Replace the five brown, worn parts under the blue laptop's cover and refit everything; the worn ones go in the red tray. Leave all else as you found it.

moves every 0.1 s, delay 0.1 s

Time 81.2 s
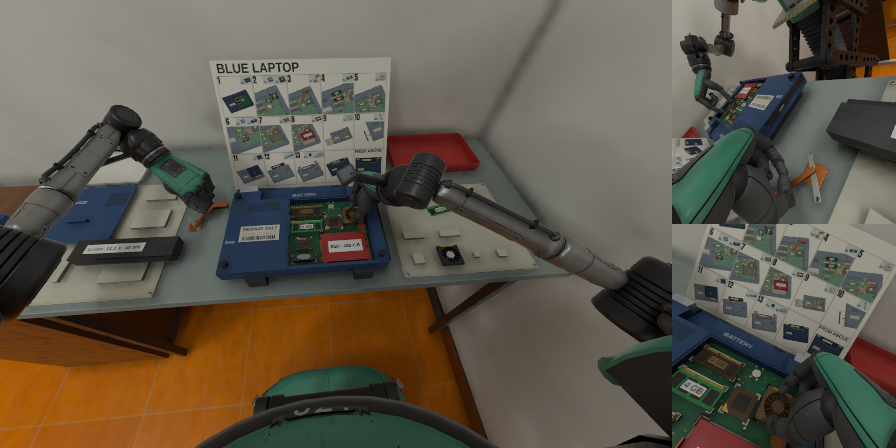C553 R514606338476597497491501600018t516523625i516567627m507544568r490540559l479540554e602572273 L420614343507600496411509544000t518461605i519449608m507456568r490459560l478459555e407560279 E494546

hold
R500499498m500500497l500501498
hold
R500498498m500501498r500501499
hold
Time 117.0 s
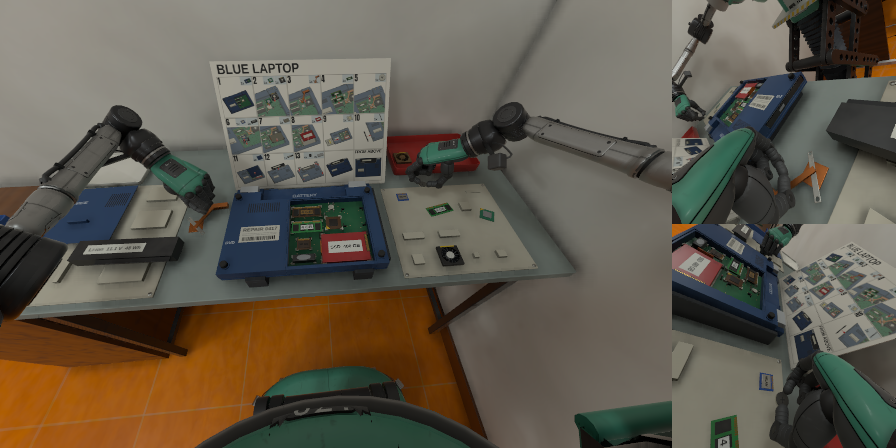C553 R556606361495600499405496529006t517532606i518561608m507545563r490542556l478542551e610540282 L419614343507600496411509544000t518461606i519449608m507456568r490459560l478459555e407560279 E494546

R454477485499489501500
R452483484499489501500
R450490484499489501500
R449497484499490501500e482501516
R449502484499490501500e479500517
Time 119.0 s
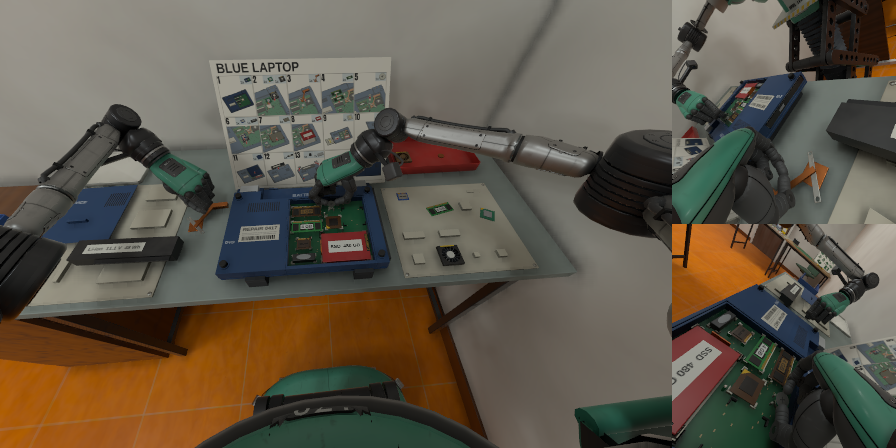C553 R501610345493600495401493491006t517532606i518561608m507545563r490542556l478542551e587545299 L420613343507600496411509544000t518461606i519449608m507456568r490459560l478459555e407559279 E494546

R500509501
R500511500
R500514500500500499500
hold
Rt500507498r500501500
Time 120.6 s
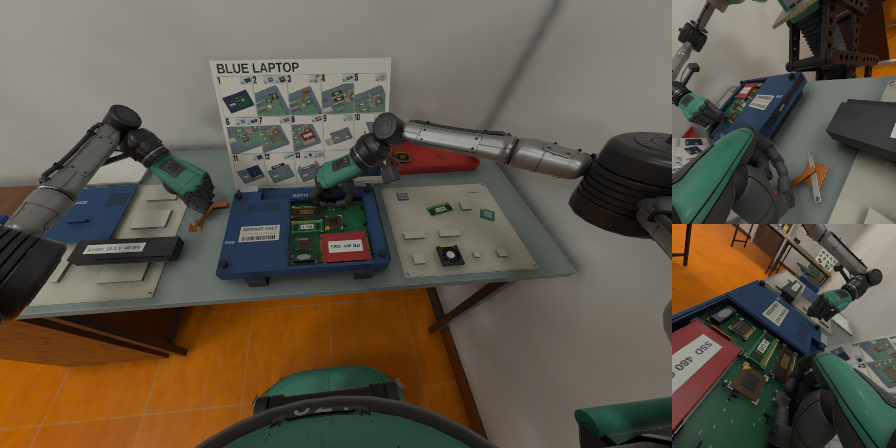C553 R501611345494600495401493491010t518529606i518564607m507545569r490541561l479540555e587545299 L419613343507600496411509544000t518461606i519449608m507456568r490459560l478459555e407559279 E494546

Rm500499505r500500502l500500502
Rr500500502
Ri499501500r500500502l500500502
R500501499r500500502l500500502
Rr500500502
hold
Rl501499501
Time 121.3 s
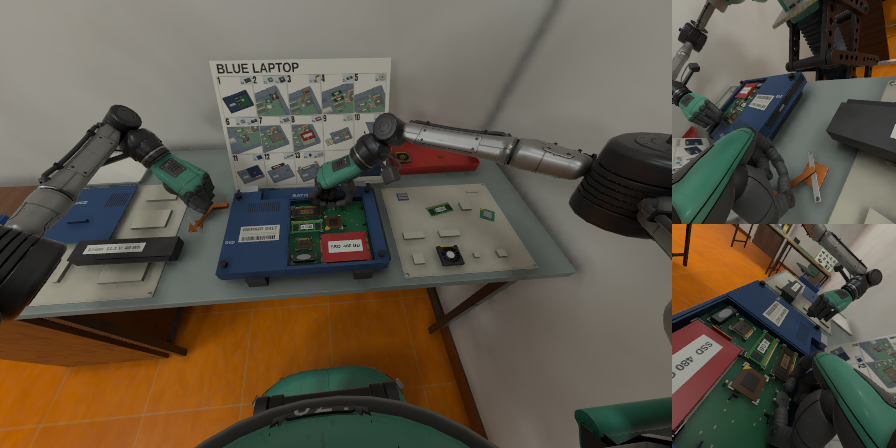C553 R501611345494600495401493491010t518529606i518565607m507543573r490540565l479539559e587545299 L419614343507600496411509544000t518461606i519449608m507456568r490459560l478459555e407559279 E494546

Ri500501501
hold
R499497499
R499492499i499501501
R500485500
R500481500i500499500
R500481500m500500501r500500501
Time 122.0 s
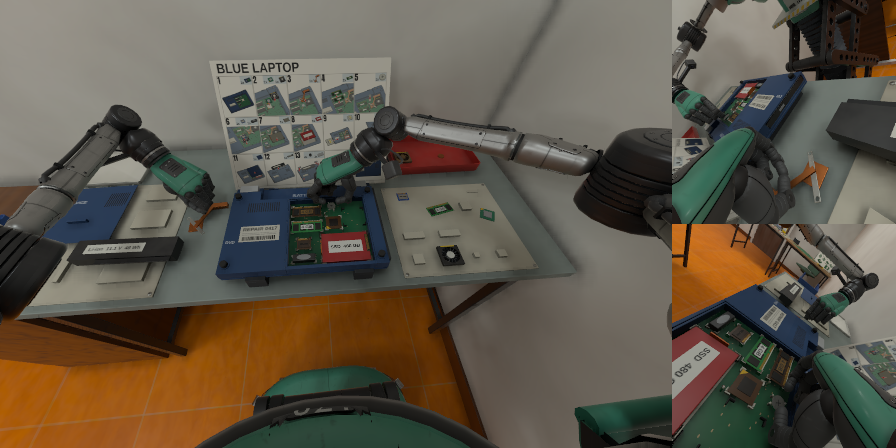C553 R501606345494600495401493491011t518529606i517566608m507543573r490540565l479539559e588543299 L420614343507600496411509544000t518461606i519449608m507456568r490459560l478459555e407559279 E494546

R500483500
R500488500l500500501
hold
R500499499
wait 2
Rt500499502i500501502
Rt500493509i498509510
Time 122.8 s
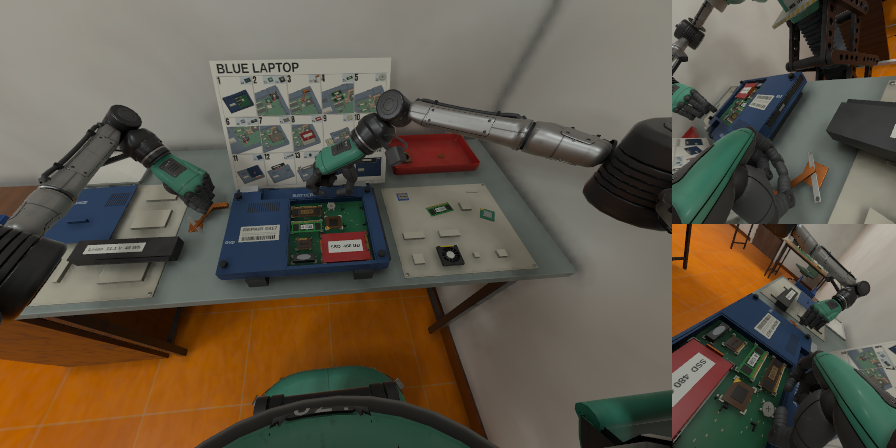C553 R501601345494600495401493491010t518529606i517565608m507543574r490540566l479539560e588541299 L420614343507600496411509544000t518461606i519449608m507456568r490459560l478459555e407559279 E494546

Rt501479517i497524517
Rt500470516i498533514
Rt500470509i500527506
Rt498479501i501515499
Rt497489499i500507498
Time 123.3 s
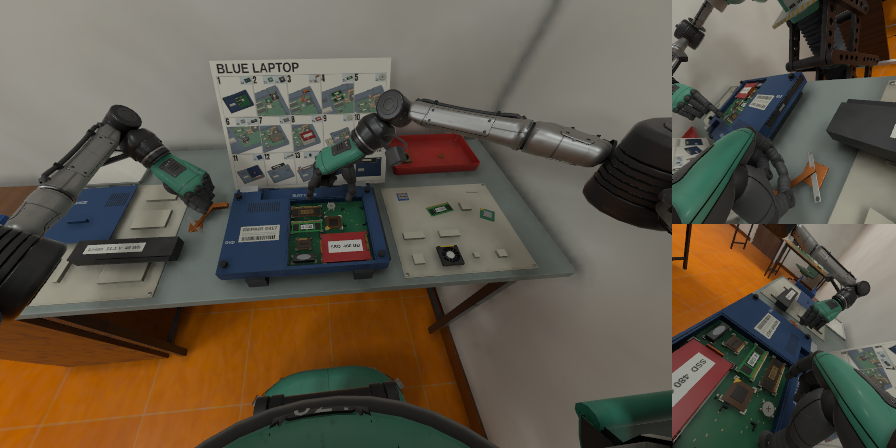C553 R501601345494600495401493491061t518496625i515601625m507543574r490540566l479539560e588541299 L420614343507600496411509544000t518461606i519449608m507456568r490459560l478459555e407559279 E494546

Rt497494499i500504499
hold
hold
R492497497498500499500t500507501i500494501
R483496494495500497500t500511501i500489501e483495509
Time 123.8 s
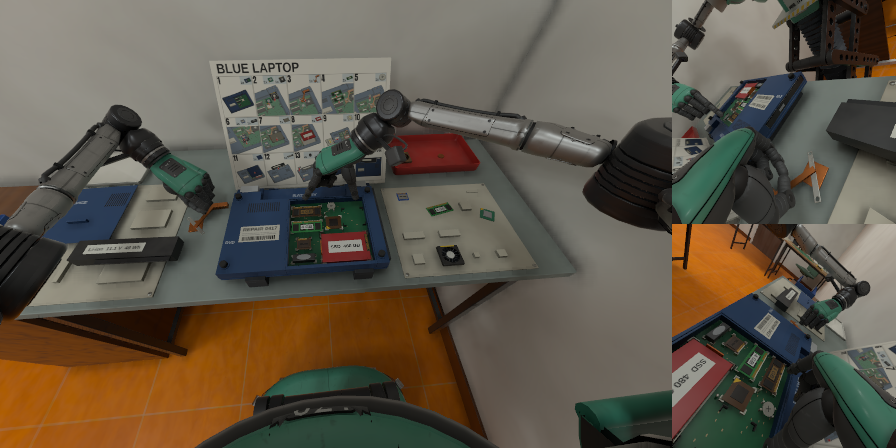C553 R500601345494600494401493491071t515488623i515604624m507543574r490540566l479539560e587541299 L419614343507600496411509544000t518461606i519449608m507456568r490459560l478459555e407560279 E494546

R474498491492499495500t500515501i500488501e474494512
R470502489491499494500t500513500e468496513
R474503490492500495500t500512500i500492499
R483501494494500497500t500512500i500490500
R492500497t500507500i500489500
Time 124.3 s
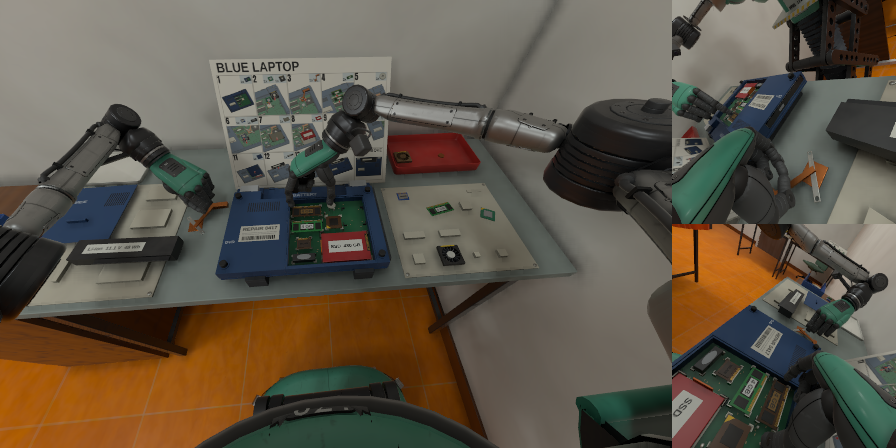C553 R487601340503598479400501491040t515510624i515586625m507543574r490540566l479539560e574540304 L420613343507600496411509544000t518461606i519449608m507456568r490459560l478459555e407559279 E494546

Rt500505500i500495500
Rt500499500i500500499
R500500500500500499500t500505500i500496500m500500499r500500499l500500499
Rt499500500i500498500m499500500r499500500l500500499
Rt500502500i500497500
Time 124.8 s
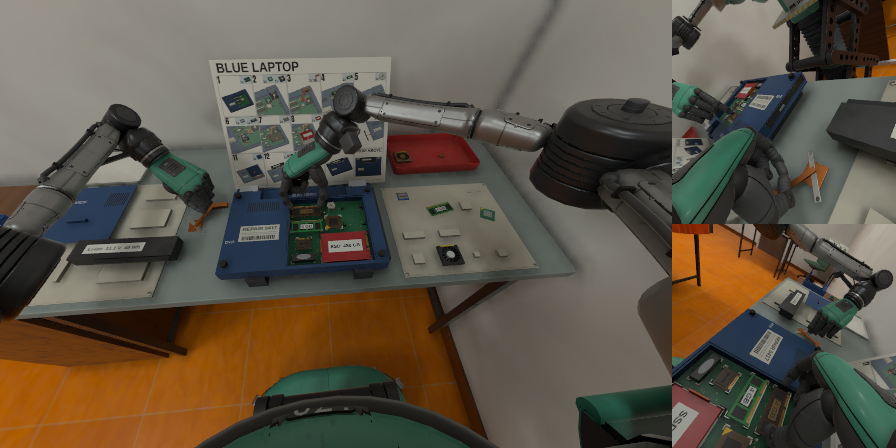C553 R486601339504598479400502490030t515515624i515578625m506543573r490540566l479539559e573540305 L420613343507600496411509544000t518461606i519449608m507456568r490459560l478459555e407559279 E494546

R500500500i500501500m500500501l500500501
R500506500500500501500i500501500
R500513501r501500500
R500513501
R500509500
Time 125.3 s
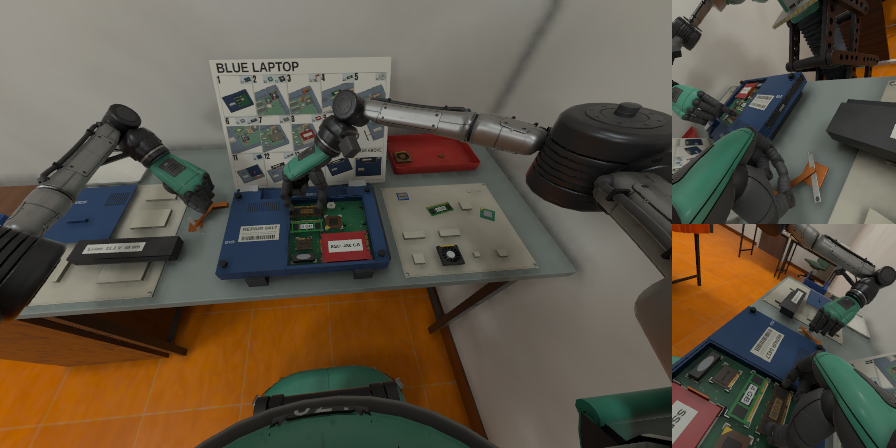C553 R486605340503598479400501490031t515515624i515578625m506543574r490540566l478539560e572542305 L420613343507600496411509544000t518461606i519449608m507456568r490459560l478459555e407560279 E494546

R500504500
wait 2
Rt500503500i500498500
Rt500505500i500496500
Ri500495500
hold
Rt500505500i499500500
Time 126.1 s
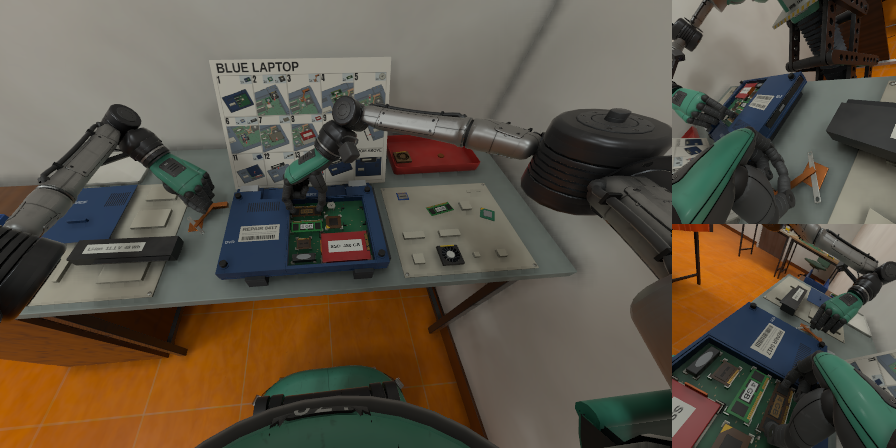C553 R486605340503598479400501490028t515517625i515576625m506543574r490540566l479539560e572542305 L420613343507600496411509544000t518461606i519449608m507456568r490459560l478459555e407560279 E494546

Rt500505500
hold
Rt500506500
hold
Rt500506500
Rt500507499
Rt500505499i501497500l500500499
Rt500510498i501491499m500500498r500500498l500500498
Rt501516497i502486498m500500497r500500497l501500497
Rt501518497i502484497m500500497
Rm500500497r500500497l501501497
Rm500500497r499500497
R500501499m500500497l500500498
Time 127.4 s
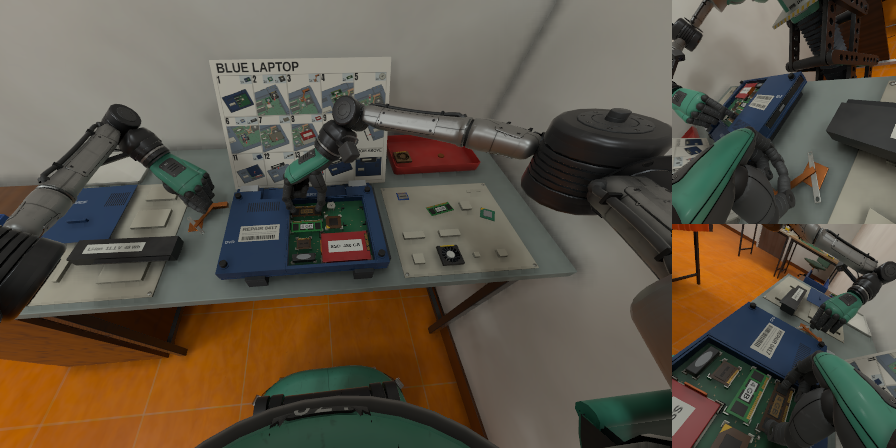C553 R486605340503598479400501491027t516517625i515575626m506543570r490540562l479540556e572542305 L419613343507600496411509544000t518461606i519449608m507456568r490459560l478459555e407560279 E494546

R500500499m500500497r500500497l500500498
R500499499
R500498499m500500497r500501497l500501498
hold
R500497499m500500497r500501498l500501498
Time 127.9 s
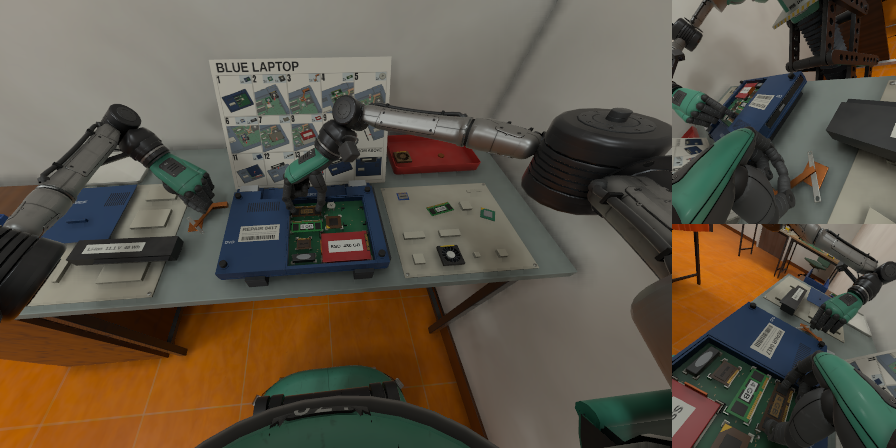C553 R486605340503598479400501491027t516518625i515576626m506543566r490541558l479540553e572542304 L420613343507600496411509544000t518461606i519449608m507456568r490459560l478459555e407559279 E494546

R500496499
R500496499t500515497i501487498m500501498r500501498l500501498
R500494499t500511498i500491498
R501491500t500509499i500493499r499501500l500501500
R501487500m500500501l501500501
